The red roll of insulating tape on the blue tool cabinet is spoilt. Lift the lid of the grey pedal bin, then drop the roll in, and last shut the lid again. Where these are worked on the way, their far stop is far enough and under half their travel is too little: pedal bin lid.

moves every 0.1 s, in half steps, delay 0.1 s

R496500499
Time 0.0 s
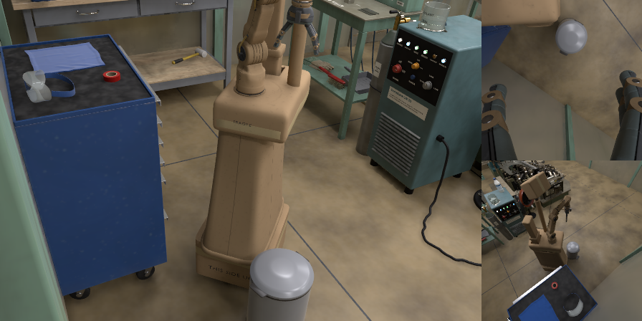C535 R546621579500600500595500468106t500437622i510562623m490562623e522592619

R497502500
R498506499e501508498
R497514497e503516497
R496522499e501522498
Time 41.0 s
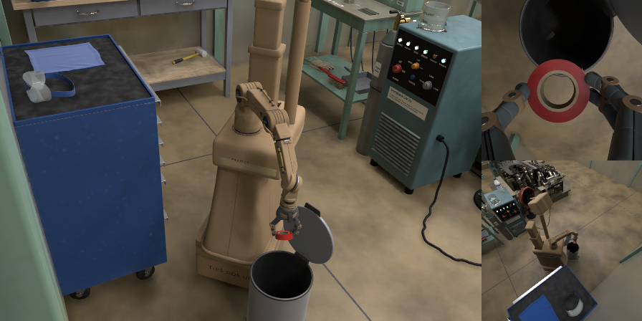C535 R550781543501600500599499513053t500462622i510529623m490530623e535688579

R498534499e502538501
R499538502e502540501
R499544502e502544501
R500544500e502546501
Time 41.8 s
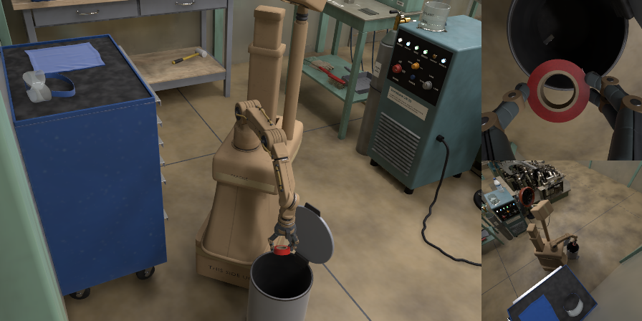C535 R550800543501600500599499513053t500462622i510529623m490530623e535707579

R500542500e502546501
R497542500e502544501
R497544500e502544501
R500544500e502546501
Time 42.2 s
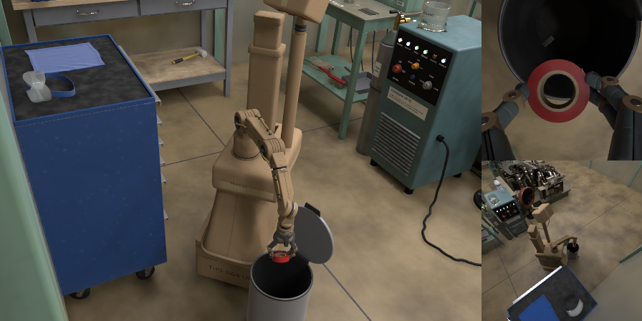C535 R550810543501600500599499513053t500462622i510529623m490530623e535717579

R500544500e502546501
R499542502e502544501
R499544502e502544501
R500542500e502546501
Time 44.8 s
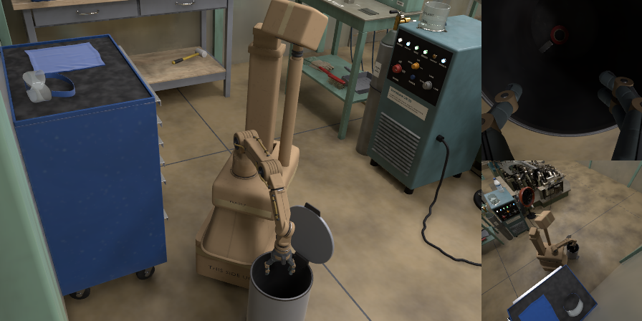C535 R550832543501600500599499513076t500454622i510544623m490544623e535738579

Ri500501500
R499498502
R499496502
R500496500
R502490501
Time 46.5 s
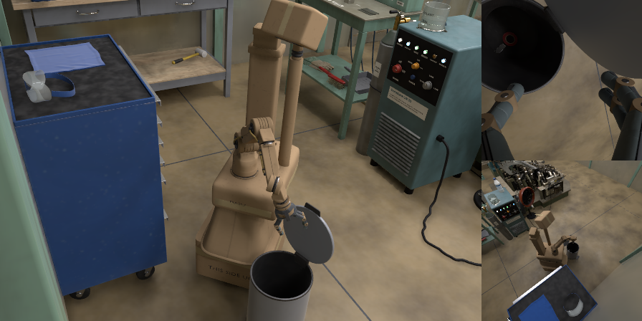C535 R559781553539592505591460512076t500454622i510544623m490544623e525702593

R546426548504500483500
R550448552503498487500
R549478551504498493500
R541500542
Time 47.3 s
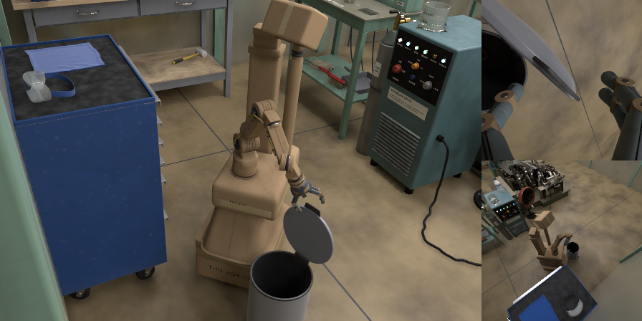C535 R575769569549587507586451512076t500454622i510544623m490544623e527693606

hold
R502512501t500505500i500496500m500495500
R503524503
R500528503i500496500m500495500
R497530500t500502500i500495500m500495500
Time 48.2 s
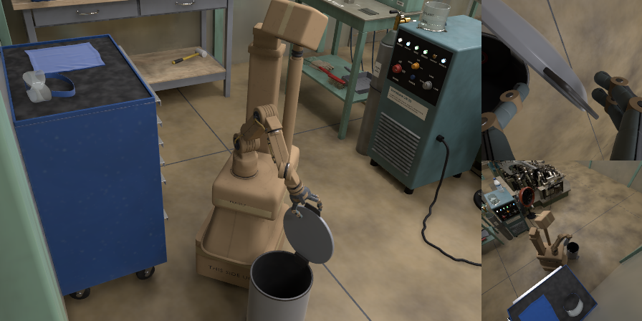C535 R575777569549587507586450511063t500460622i510538623m490537623e529695603

R475498477501506496500t500501500i500499500m500499500
R466498469501510496500t500501500i500498500m500498500
R455502460499512494500i500501500m500501500
R447504454498514493500
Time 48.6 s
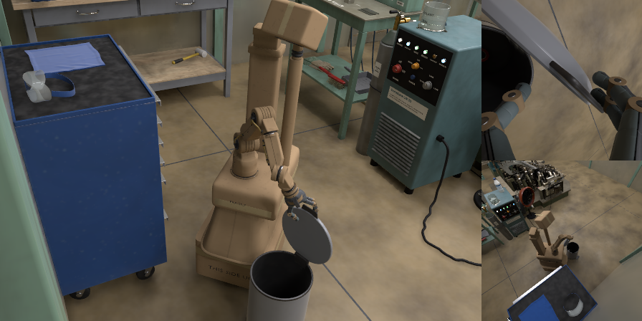C535 R570777564552585505585448507060t500462622i510536623m490536623e526696600

R446510450498516493500i500501500
R446516450499516492500m500501500
R446522452499514492500
R444526451498514493500
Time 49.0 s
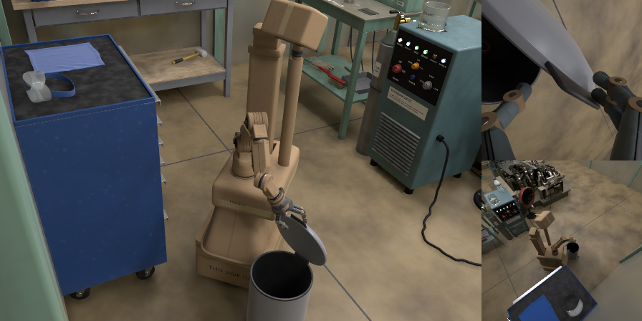C535 R559779553558582498582442498060t500462622i510537623m490537623e520699595

R444530448497516495500
R444532448497516495500m500499500
R446540450498516493500
R448548449498516493500
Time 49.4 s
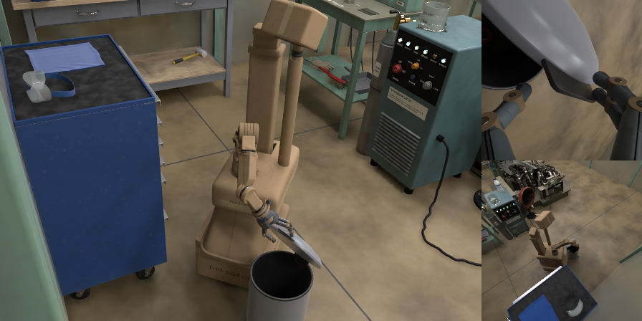C535 R546786541562578491577438490060t500462622i510537623m490537623e513707587

R455558455497516495500
R459568461497516495500
R464576468495516493500
R469580472495516493500
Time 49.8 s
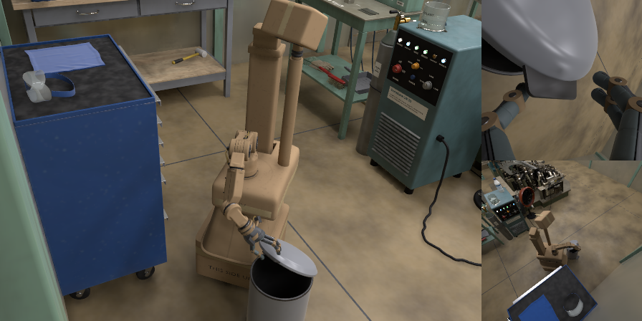C535 R536799531565574483572433482060t500462622i510537623m490537623e506721580

R475580477495514496500
R483580483495514496500
R487570487497514495500
R491558492495512496500
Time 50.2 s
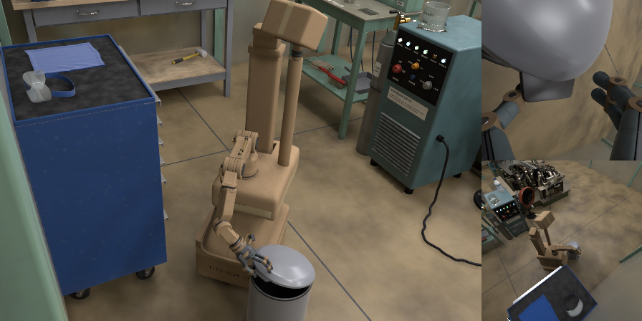C535 R531817526566570474566429476060t500462622i510537623m490537623e501738576

R494546495497510497500
R498536496498508499500
R500528497498506499500
R498520499
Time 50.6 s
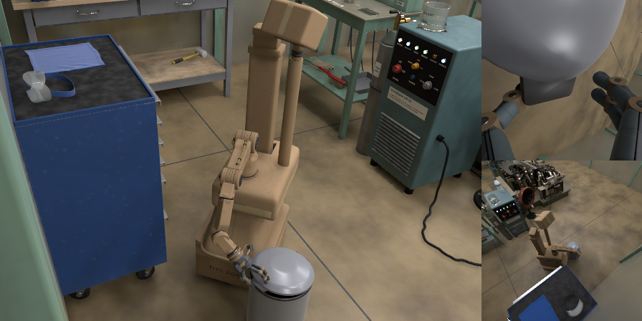C535 R529827524566568468562427473060t500462622i510537623m490537623e500749577

R498514499498502499500
R500510500
R500506500500502500500
R500506500500502500500t500501500
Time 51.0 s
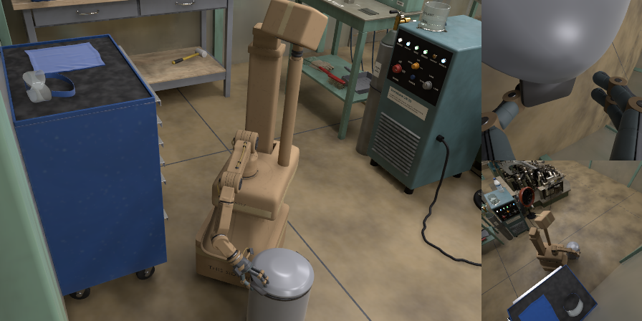C535 R529831524566567466561426473060t500462622i510537623m490537623e500753577

R500506500
R500506500
R500504500500502500500
R499504502
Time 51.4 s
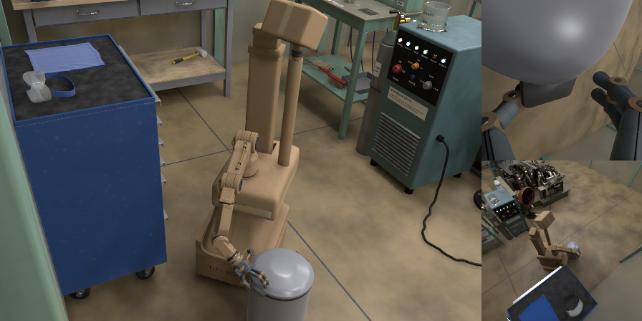C535 R529832524566567465561426472060t500462622i510537623m490537623e500754578

R499506502
R498506499498502499500t500502500
R498506499
R498506499500500500500
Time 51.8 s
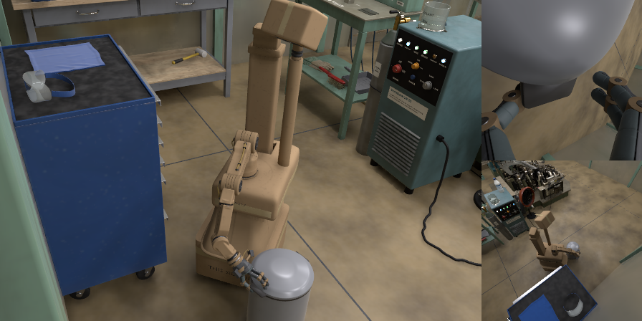C535 R529834524566566464560425472060t500462622i510537623m490537623e500756578

Rt500499500
Rt500499500
hold
hold
R491500498t500494500i500506500m500506500
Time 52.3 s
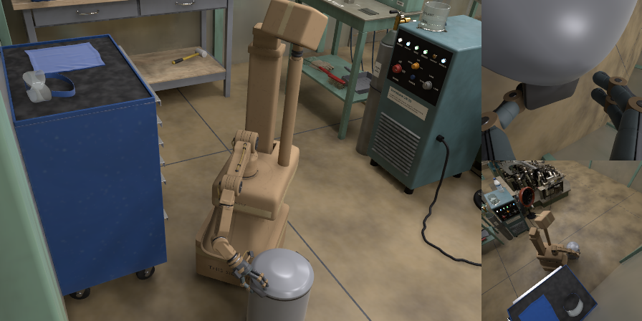C535 R529835524566567464560425472059t500463622i510537623m490537623e500757578

R483500496t500489500i500511500m500511500
R477496494t500484500i500516500m500516500
R471488491t500482500i500517500m500517500
R465468489t500483500i500516500m500515500
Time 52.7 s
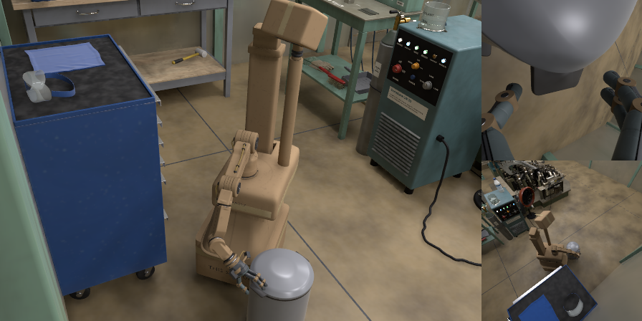C535 R525834523566566464560425472086t500450623i510550624m490550624e499759579

R462446486i500510499m500510499
R465428489t500496499
R474414491
R482406493m500501500
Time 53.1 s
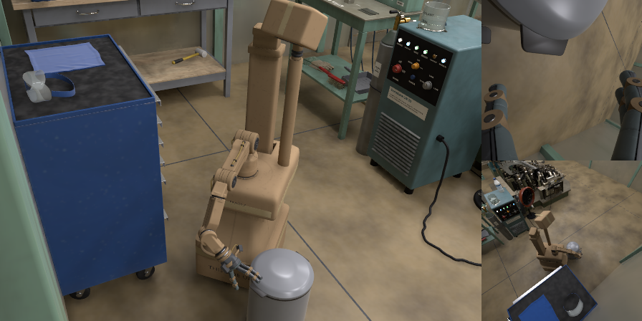C535 R517821520565567464560426472106t500436622i510562623m490562623e495751579

R487406497
R491422498
R496442499
R497468500
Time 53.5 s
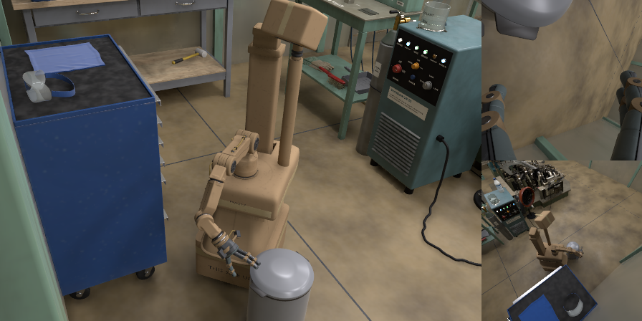C535 R515802519565567464561426472106t500436622i510563623m490563623e493734579

hold
R500500500
hold
hold
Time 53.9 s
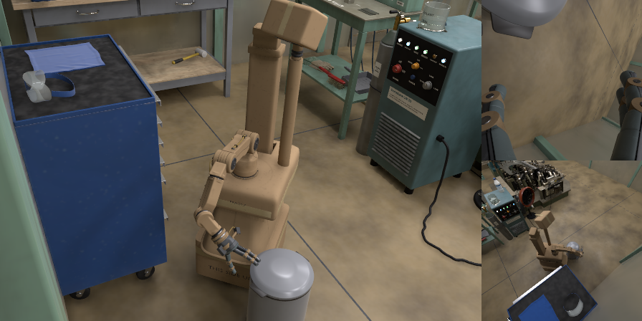C535 R515800519565567464560426472106t500436622i510563623m490563623e493731580

hold
hold
hold
hold
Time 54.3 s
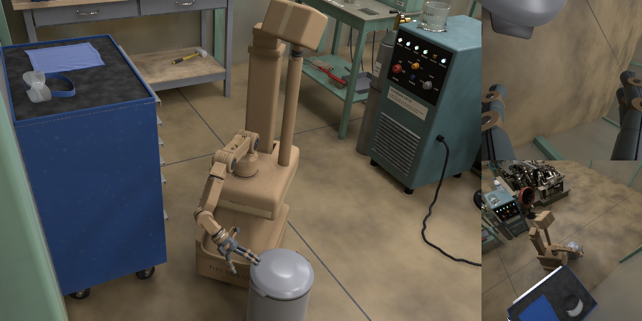C535 R515800519566567464560425472106t500436622i510563623m490563623e493731580

hold
hold
hold
hold
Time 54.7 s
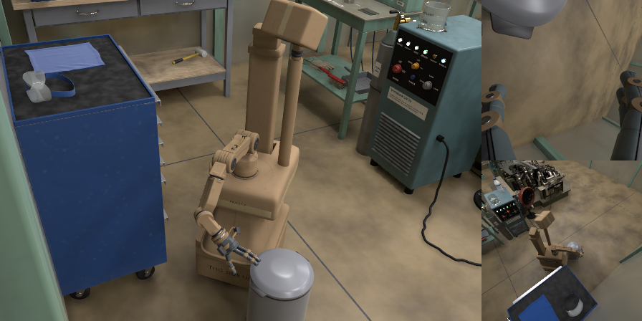C535 R515800519566567464560425472106t500436622i510563623m490563623e493731580

done
